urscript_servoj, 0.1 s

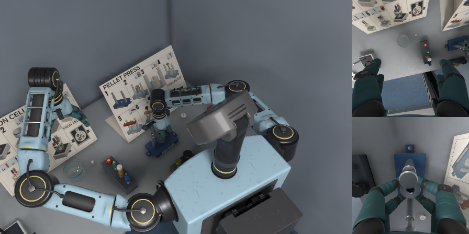R joints 81 14 -93 76 83 -82 48, 504 -20 80, -1 0 -100, 97 26 -1, 14, tips 20 -14 129, 19 16 130, -19 14 129, -19 -15 129. L joints 107 56 -79 85 -82 115 -59, 488 334 361, 0 0 -100, 0 -100 0, 112, tips 19 66 131, 19 -66 131, -19 -66 131, -19 66 131. Torso joints 754. Base. Camera -253 312 1165, 57 -31 -76, -48 -88 0
servoj([1.4077, 0.2456, -1.6299, 1.3279, 1.4412, -1.4388, 0.8318]) # right
rq_move(223) # right
set_thumb([0.020, -0.014, 0.129]) # right
set_index([0.019, 0.016, 0.130]) # right
set_middle([-0.019, 0.014, 0.129]) # right
set_ring([-0.019, -0.015, 0.129]) # right
servoj([1.8704, 0.9852, -1.3860, 1.4784, -1.4331, 2.0143, -1.0302]) # left
rq_move(0) # left
set_thumb([0.019, 0.066, 0.131]) # left
set_index([0.019, -0.066, 0.131]) # left
set_middle([-0.019, -0.066, 0.131]) # left
set_ring([-0.019, 0.066, 0.131]) # left
set_torso([0.754])
set_base([0.000, 0.000, 0.0000])

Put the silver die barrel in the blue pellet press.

servoj([1.3978, 0.2418, -1.6347, 1.3221, 1.4327, -1.4291, 0.8328]) # right
rq_move(254) # right
set_thumb([0.018, 0.008, 0.118]) # right
set_index([0.021, -0.022, 0.104]) # right
set_middle([-0.017, -0.021, 0.105]) # right
set_ring([-0.017, 0.022, 0.103]) # right
servoj([1.8705, 0.9861, -1.3857, 1.4804, -1.4325, 2.0143, -1.0291]) # left
set_base([0.000, 0.000, 0.0002])
